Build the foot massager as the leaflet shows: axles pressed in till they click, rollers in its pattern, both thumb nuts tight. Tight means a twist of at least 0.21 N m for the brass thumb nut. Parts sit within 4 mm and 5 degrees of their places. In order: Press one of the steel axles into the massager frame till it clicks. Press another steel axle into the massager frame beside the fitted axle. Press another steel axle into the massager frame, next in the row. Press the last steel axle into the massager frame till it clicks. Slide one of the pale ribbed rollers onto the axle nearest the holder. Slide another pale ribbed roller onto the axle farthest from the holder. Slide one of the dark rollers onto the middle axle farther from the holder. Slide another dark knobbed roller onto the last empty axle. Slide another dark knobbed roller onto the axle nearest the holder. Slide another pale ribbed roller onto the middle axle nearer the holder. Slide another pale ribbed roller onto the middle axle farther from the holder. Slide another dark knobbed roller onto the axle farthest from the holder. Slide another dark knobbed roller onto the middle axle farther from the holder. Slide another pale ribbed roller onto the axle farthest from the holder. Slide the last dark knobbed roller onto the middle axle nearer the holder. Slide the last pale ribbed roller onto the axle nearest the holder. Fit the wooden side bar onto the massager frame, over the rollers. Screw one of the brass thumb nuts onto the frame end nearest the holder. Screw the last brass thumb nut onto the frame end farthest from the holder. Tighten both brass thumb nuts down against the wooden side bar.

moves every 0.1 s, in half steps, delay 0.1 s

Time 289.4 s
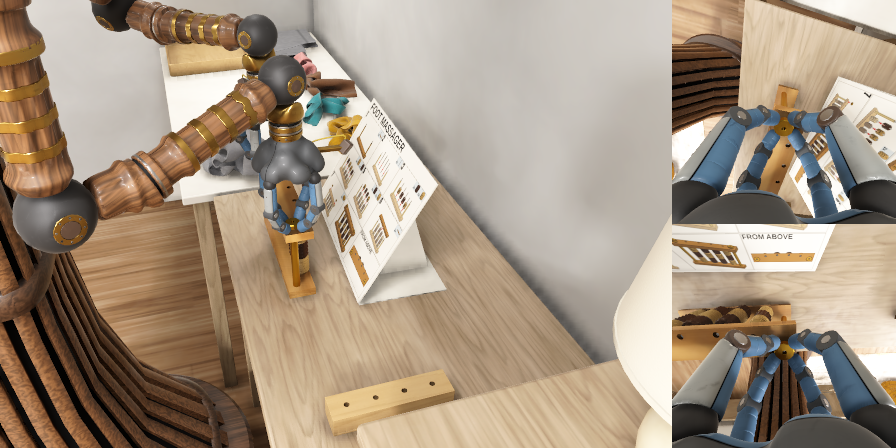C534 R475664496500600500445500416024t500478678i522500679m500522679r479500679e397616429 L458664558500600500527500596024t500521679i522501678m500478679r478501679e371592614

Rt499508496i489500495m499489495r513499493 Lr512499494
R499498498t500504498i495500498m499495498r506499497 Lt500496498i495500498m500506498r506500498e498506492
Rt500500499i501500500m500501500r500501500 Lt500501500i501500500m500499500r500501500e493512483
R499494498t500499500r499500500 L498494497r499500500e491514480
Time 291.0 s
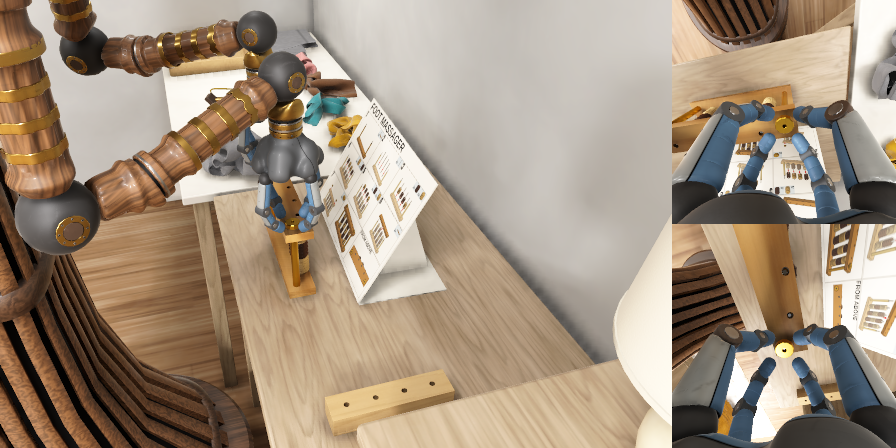C534 R475663496500600500578500438044t500468679i532500679m500532678r468500679e399616428 L458662558500600499419500559044t500531679i532500679m500468679r469500679e359608583

R498498497499408498500 L498500497500426500500e496510461
R499498498499408498500 L498500497500426500500
R499500498500408500500 L499498498500424500500
R499500498500408500500 L497498499501424502500
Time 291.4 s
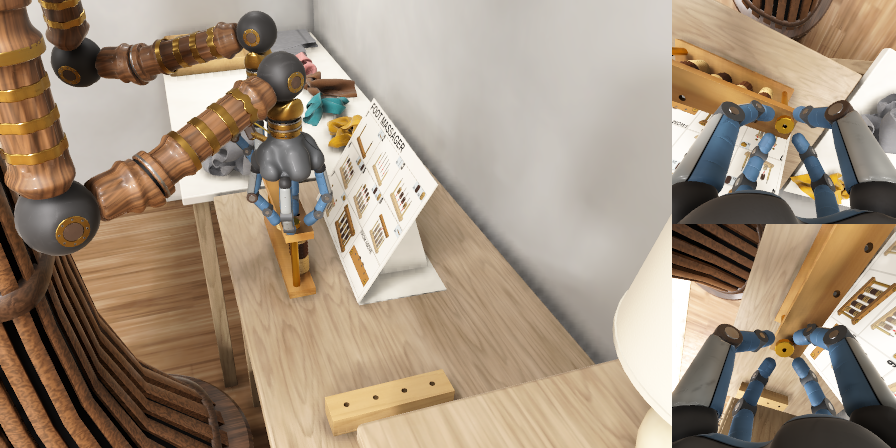C534 R475662496500600500599500514044t500468679i532500679m500532678r468500679e399616428 L458662558500600500400500496044t500531679i532500679m500468679r469500679e357612572

R499500498500408500500 L499498498501426502500e503508473
R497498499500408500500 L499498498500426500500
R497498499500408500500 L499500498500424500500
R497498499500408500500 L497500499502424499500
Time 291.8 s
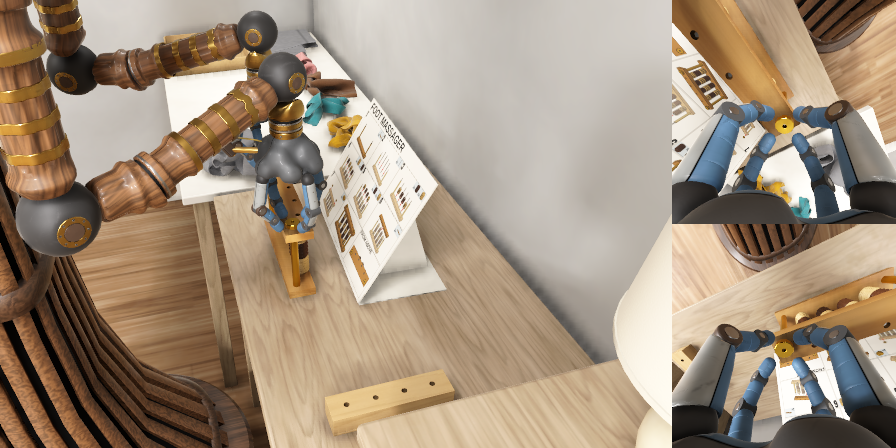C534 R475662495500600500566500575044t500468679i532500679m500532678r468500679e400616427 L459662558500600500419500442044t500531679i532500679m500468679r469500679e357613566

R499500498500406500500 L496498497502424499500
R499500498499408498500 L499498498500424500500e503504485
R499498498499408498500 L499498498500426500500
R497498499500408500500 L499498498500426500500
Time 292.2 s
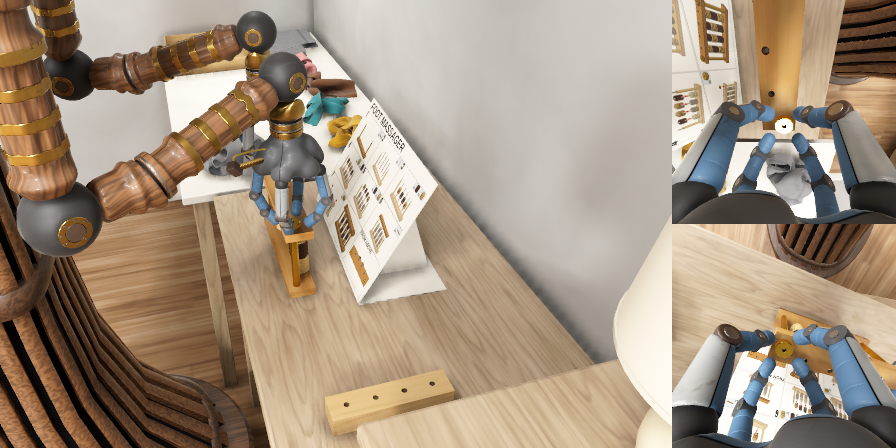C534 R475663495500600500509500600044t500468679i532500679m500532678r468500679e400616427 L458662558500600500459500409044t500531679i532500679m500468679r469500679e357614563

R499498498500408500500 L499498498500424500500
R499500498500408500500 L499500498500424500500
R497500499500408500500 L497500499500426500500
R497498499499408498500 L497498499500426500500e502500492
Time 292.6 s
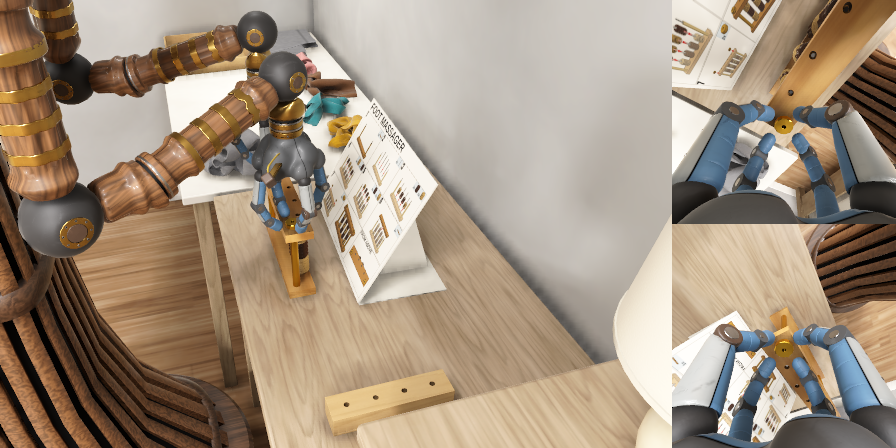C534 R475663495500600500441500581044t500468679i532500679m500532678r468500679e400616427 L459662558500600500516500401044t500531679i532500679m500468679r469500679e357614559

R499498498499408498500 L499498498500424500500
R499500498500408500500 L498500497500424500500
R499502498500408500500 L497502499502424499500
R497504499502408499500e506500490 L499502498502424499500
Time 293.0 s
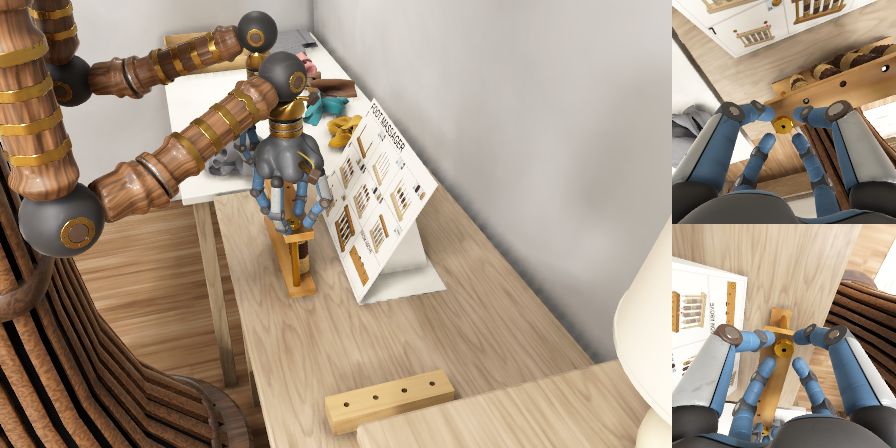C534 R475663495500600500403500522044t500468679i532500679m500532678r468500679e401616427 L458662558500600500568500427044t500531679i532500679m500468679r469500679e357614556

R496504497502408499500 L499502498500426500500
R499502498500426500500 L499502498500440500500
R499500498500464500500 L497502499500470500500
L497500499
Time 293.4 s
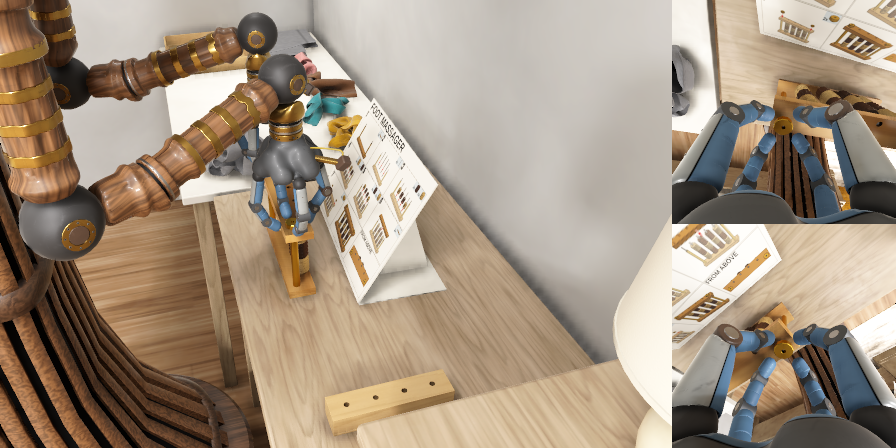C534 R475664495500600500411500455044t500468679i532500679m500532678r468500679e402616425 L459663558500600500597500475044t500531679i532500679m500468679r469500679e357615553

hold
hold
R499502498t500504500i495500500m500496500r504500500 L499502498t500494500i494500500m500505500r505500500
R499504498 L499504498
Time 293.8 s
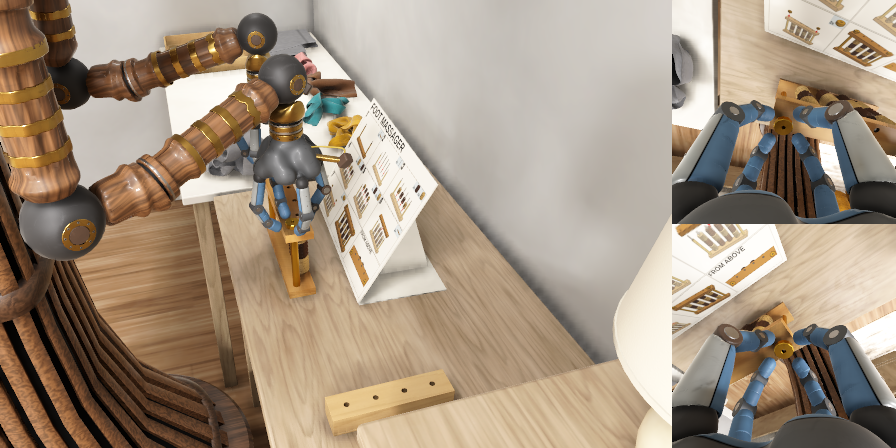C534 R475664495500600500411500455044t500469679i532500679m500532678r468500679e402616425 L458663558500600500597500475044t500531679i532500679m500468679r469500679e357615553

Rt500505500i494500500m500496500r505500500 Lt500494500i494500500m500506500r505500500
Rt500504500i494500499m500496500r505500500 Lt500494500i494500500m500506500r506500500
Rt500504500i494500499m500496500r505500500 L497498499t500495500i494500500m500506500r505500500
Rt500504500i495500500m500496500r505500500 Lt500494500i493500500m500506500r506500500
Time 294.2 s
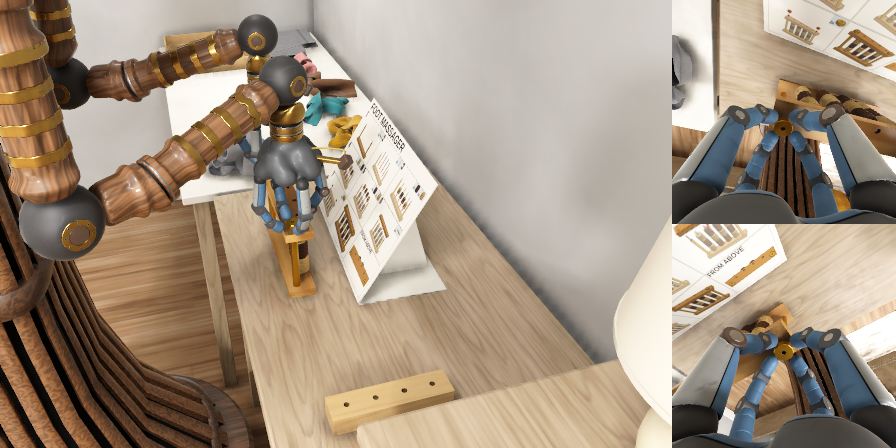C534 R475664495500600500411500455032t500475679i524500679m500526679r475500679e402616425 L458664558500600500597500475027t500522679i524500680m500476680r476500679e357615553

Rt500504500i496500500m500495500r505500500 Lt500499499i498500499m500501499r506500499
R497498499500506500500t500502500i501500500m500495500r505500500 L499500498500506500500t500497499i495500498m500504498r502500499
R497500499500538500500t500499500m500495500r500500499 L497500499500536500500t500494497i491500495m500509496r506500496
R497500499500574500500t500503499i495501498m500498499r504500498 L497500499500568500500t500492496i488500494m500511495r509500495e500498516
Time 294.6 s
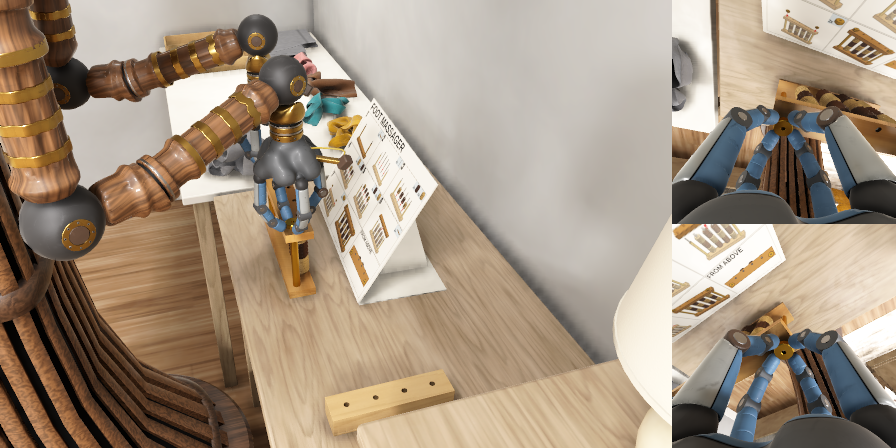C534 R475664495500600500408500460027t500477679i524499679m500523679r477500680e402616425 L459664558500600500595500469026t500522680i523500680m500476680r478500680e357615553

R499500498500590500500t500506497i490501496m499494496r508499496 L499500498500582500500i487501494m501512495r510500495
R499500498500592500500t500510495i486501494m499490494r512499494 L499498498500584500500t500491496i487501494m501512494r511499495
R499500498500594500500i486500494m499489494r513499494 L497498499500584500500t500491496i486501493m501514493r513499494
R499498498500594500500 L497498499500586500500
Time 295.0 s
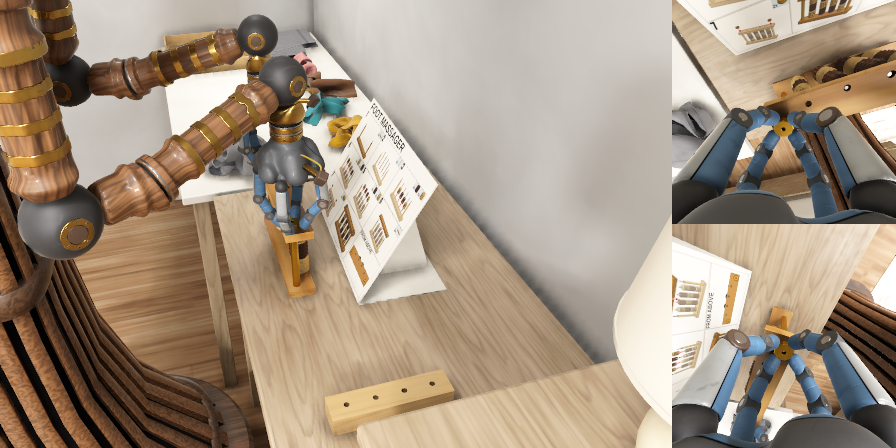C534 R475664495500600500407500536024t500478679i522500679m500522678r478501679e401616425 L458664558500600500553500415024t500521679i522499680m500477679r478500679e356614557

R497498499500592500500 L499498498500586500500t500491495e501498518
R497498499500592500500i488499494 L499498498500584500500
R499498498500592500500 L499498498500584500500
R499500498500592500500 L499498498500584500500
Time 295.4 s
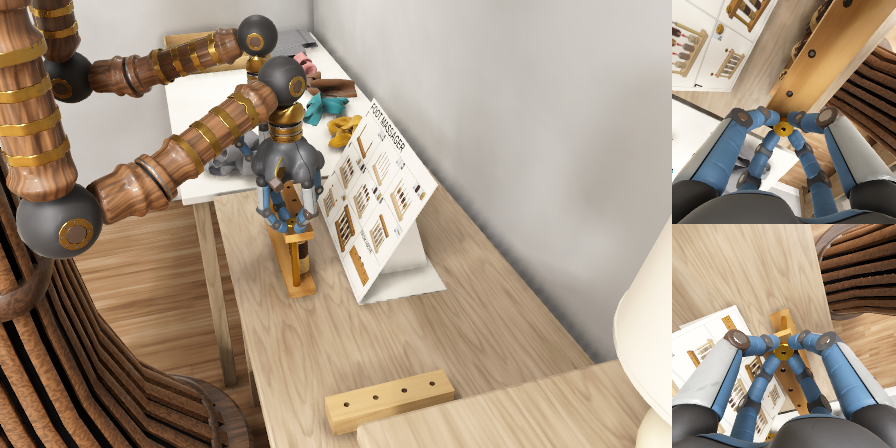C534 R475664495500600500445500584024t500478679i521500679m500522678r478500679e400616426 L458664558500600500498500400024t500521679i522499679m499477679r478500679e356614560

R499500498500592500500 L499498498500584500500e502498520
R499498498500592500500 L499498498499584498500
R499498498500592500500 L500498500499584498500
R499500498500594500500 L500498500500584500500e504496523
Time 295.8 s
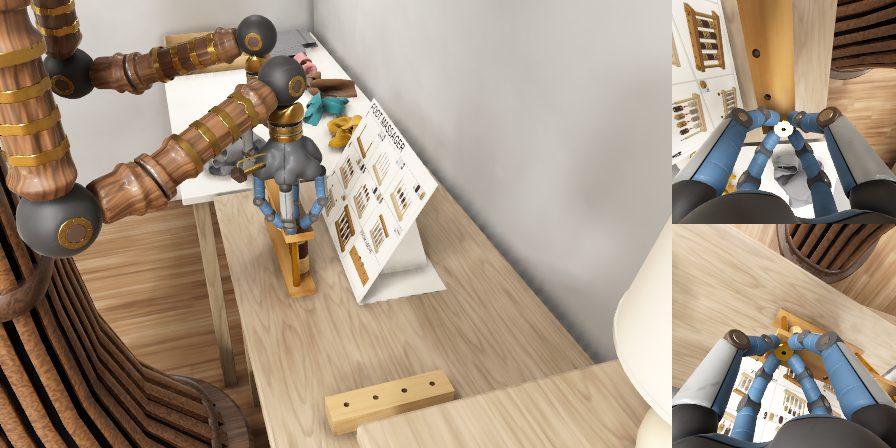C534 R475664495500600500513500599024t500478678i521500679m500522678r478501679e400616426 L458664558500600500438500422024t500521679i522499679m499477679r478500679e356613564

R499500498503594501500 L499500498500584500500i487502493m503513493r513498493
R498498497502592499500 L499500498500584500500
R496498497500592500500 L499498498500584500500e506494531
R497500499500592500500 L499498498500586500500
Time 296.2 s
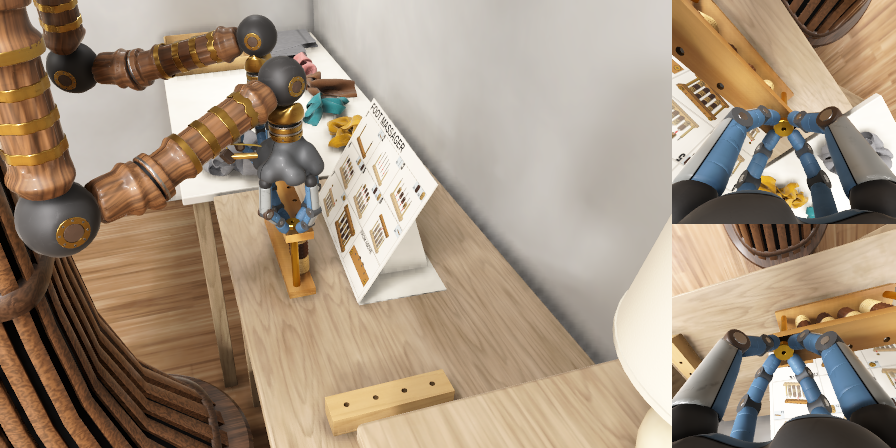C534 R475664495500600500581500559024t500478678i521500679m500522678r478501679e399616427 L458664558500600500401500484024t500521679i522501679m501478679r479500679e357612572

R499500498501592502500 L500498496500586500500
R499498498501592502500 L498498497500584500500e507490542
R499498498500592500500 L498498497500584500500i486500493m501512494
R499500498500592500500 L498498497500584500500e512482553
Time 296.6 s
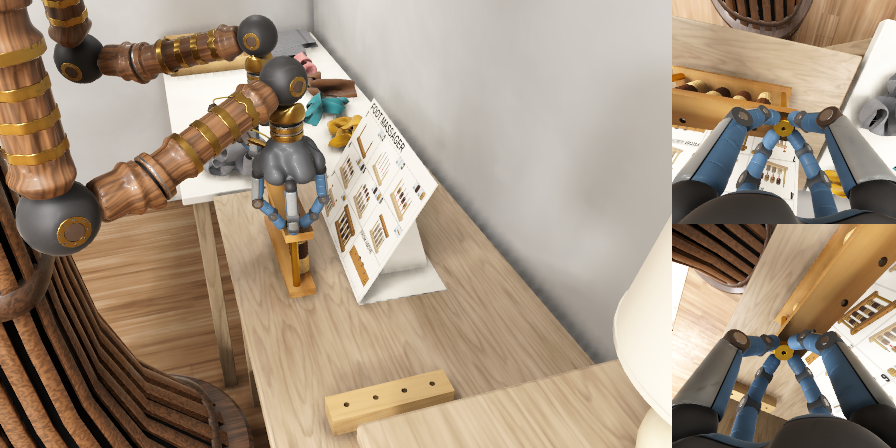C534 R475664495500600500600500500024t500478679i521500679m500522678r478501679e399616428 L458664558500600500409499540024t500521679i522501679m501478679r478500679e358610578

R498500497502592499500 L498498497499584498500
R498498497502592499500i487498494m500489495r513498494 L498500497499584498500
R497498499500592500500 L498498497500584500500e522474563
R497500499500594500500 L498498497500584500500m501512494r512500493
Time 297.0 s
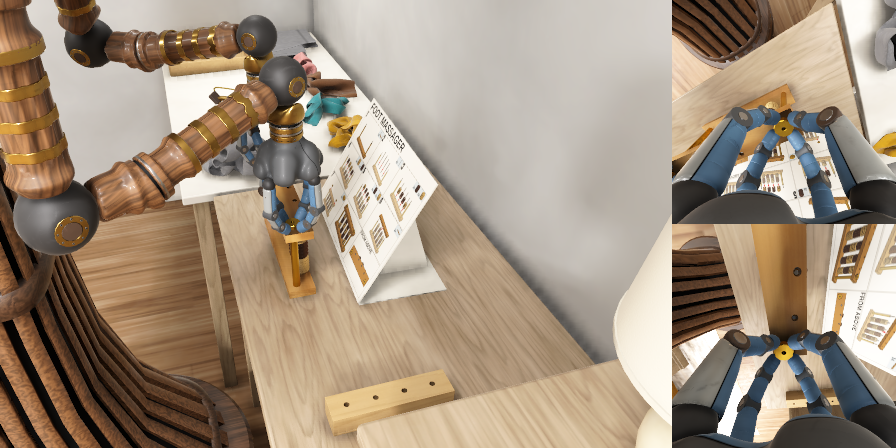C534 R475664495500600500570500428024t500478678i521500679m500522679r478501679e399616428 L458664558500600501459499591024t500521679i522501679m501478679r478500679e362604595

R499500498500594500500 L498500497498584501500
R498500497500592500500 L498498497498584501500e534458573
R497500499502592499500 L498498497499584498500i487499494r512499494
R497500499502592499500 L498498497499584498500
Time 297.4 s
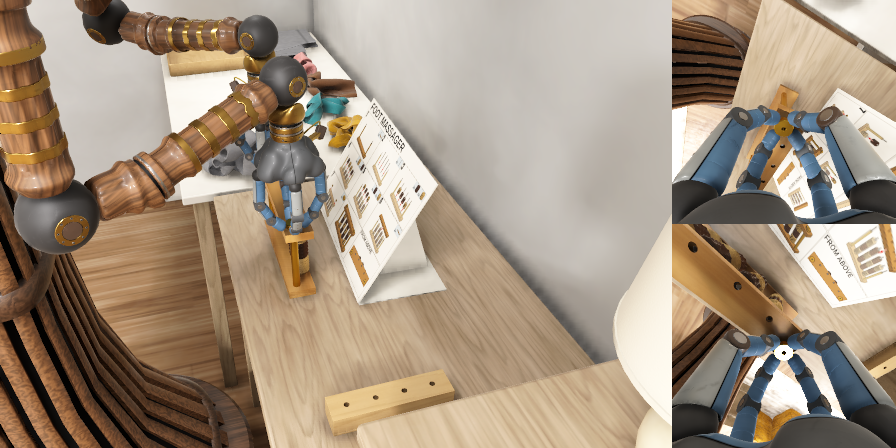C534 R475664495500600500514500401024t500478678i522499679m500522679r478500679e398616429 L458664558500600501515499599024t500521679i522501679m500478679r478500678e367598606

R499500498500592500500 L498498497498584501500
R499500498500590500500 L498498497498582501500
R499500498500560500500 L498498497498554501500
R497500499502522499500 L498498497499520498500
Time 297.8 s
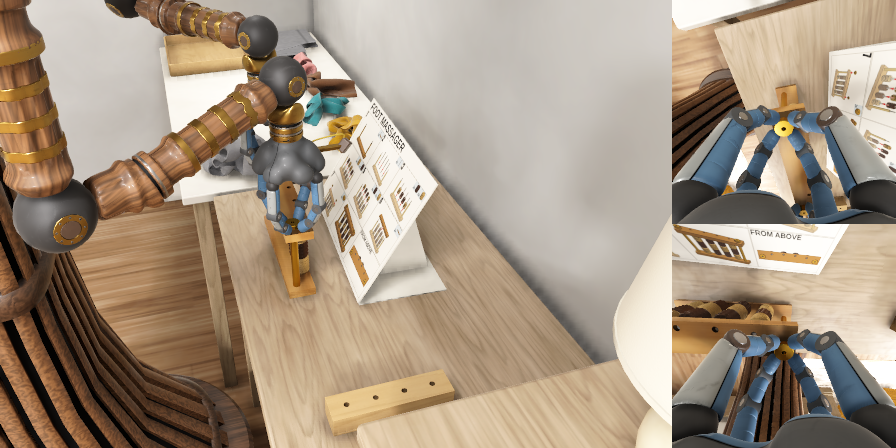C534 R475664495500600500449500414024t500478678i522500679m500522679r478501679e398616429 L459664558500600501570500572024t500521679i522500680m500478679r478500678e376586621

L498498497499504498500
hold
R499500498t500506497i489499494m499491495r510497495 Lt500491496i488500495m501510496r510499496
R499498498t500503499i495500498m500496498r504499498 Lt500496498i495500498m500504498r504500498
Rt500499500i501500500m500501500r499500500 L498496497t500501500i501500500m500499500r499500500e491512489
